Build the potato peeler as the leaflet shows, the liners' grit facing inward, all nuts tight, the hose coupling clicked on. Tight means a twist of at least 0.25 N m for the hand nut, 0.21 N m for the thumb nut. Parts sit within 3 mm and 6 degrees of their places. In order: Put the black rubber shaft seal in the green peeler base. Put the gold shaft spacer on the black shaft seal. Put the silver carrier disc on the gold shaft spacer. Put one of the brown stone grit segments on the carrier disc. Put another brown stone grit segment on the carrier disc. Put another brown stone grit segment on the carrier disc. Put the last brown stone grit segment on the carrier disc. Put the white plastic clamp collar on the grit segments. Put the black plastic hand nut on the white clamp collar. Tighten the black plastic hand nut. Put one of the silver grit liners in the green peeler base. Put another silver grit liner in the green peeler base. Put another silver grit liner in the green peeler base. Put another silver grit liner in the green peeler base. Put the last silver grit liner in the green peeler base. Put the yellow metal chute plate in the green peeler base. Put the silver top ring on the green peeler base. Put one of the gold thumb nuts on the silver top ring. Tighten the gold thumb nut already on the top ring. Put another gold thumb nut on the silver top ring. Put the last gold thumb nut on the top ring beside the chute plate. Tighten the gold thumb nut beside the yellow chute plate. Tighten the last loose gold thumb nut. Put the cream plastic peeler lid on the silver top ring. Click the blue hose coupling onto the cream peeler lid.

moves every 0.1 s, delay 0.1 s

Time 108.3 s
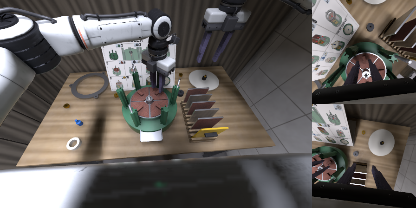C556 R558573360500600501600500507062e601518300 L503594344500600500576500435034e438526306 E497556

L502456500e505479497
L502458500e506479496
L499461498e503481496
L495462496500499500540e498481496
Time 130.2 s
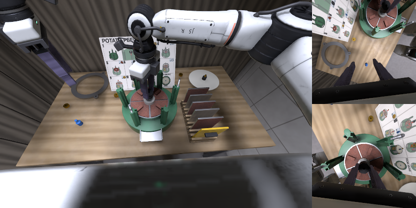C556 R494595330499600501544500590040e566527312 L424567329499600499556500417070e379522272 E497556

R501502499
R500503500
R500504500
hold
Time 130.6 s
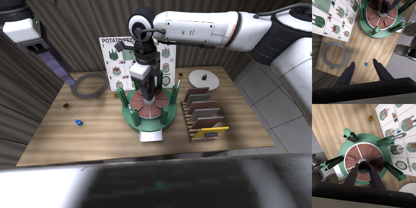C556 R494597330499600501544500590040e566528312 L424567329499600499556500417070e379522272 E497556

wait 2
R501501500
R501502500
R501503500
R501503500
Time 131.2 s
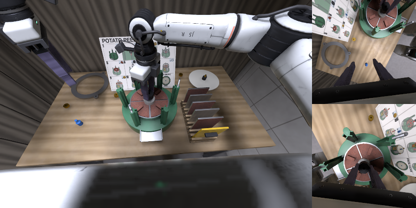C556 R494597330499600501544500590040e567529312 L424567329499600499556500417070e379522272 E497556

R501503500
hold
hold
hold
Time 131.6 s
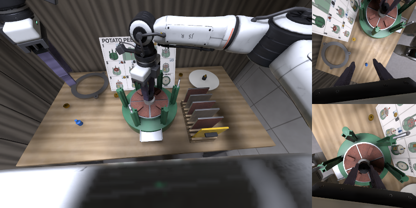C556 R494598330499600501544500590040e567529312 L424567329499600499556500417070e379522272 E497556

hold
R501501500
R501503500
R501503500
R500502500
R501502500
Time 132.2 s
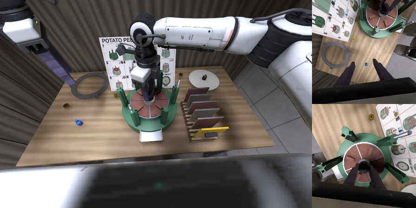C556 R494599330499600501544500590040e566529312 L424567329499600499556500417070e379522272 E497556

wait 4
R501501500
R501503499
hold
R501505500
hold
R501506500
hold
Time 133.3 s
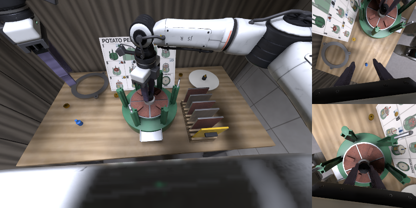C556 R494600330499600501544500590040e566530312 L424567329499600500556500417070e379522272 E497556

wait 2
R501504500
R501502500500501499500
R501502500500508499500
R501502500500516500500
R501502499500526499500
R501503499500535499500
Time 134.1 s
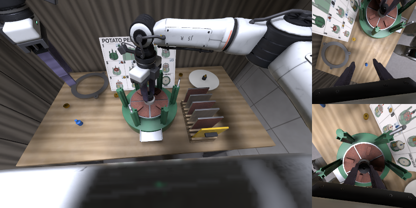C556 R494600330499600501563500577040e566530312 L424567329499600499556500417070e379522272 E497556

R501503499500543500500
R501503499500549500500
R501503499500551499500e498496500
R500503499500551500500e498495500
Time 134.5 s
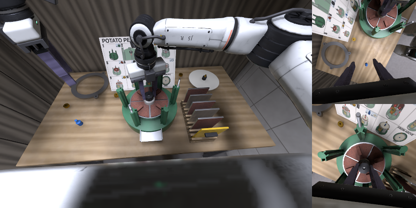C556 R493600330500600501598500518040e566529312 L424567329499600499556500417070e379522272 E497556

R500503499500552500500
R500503499500552500500
R500503499500551500500
R500503499500551500500
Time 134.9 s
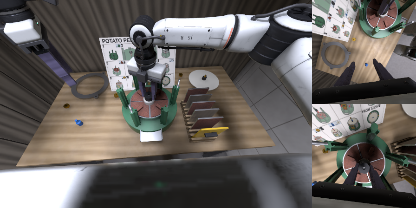C556 R493600330501600501583500444040e566527312 L424567329499600499556500417070e379522272 E497556

R499503499500552500500
R499502500500552500500
R499502500500551500500
R500502500500551500500e499495499
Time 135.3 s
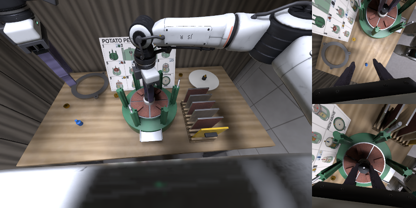C556 R492600331502600500521500402040e566527312 L424567329499600499556500417070e379522272 E497556

R500502500500552500500e500494499
R500503500500552500500e499496500
R499503500500552500500e498496500
R499503500500551500500
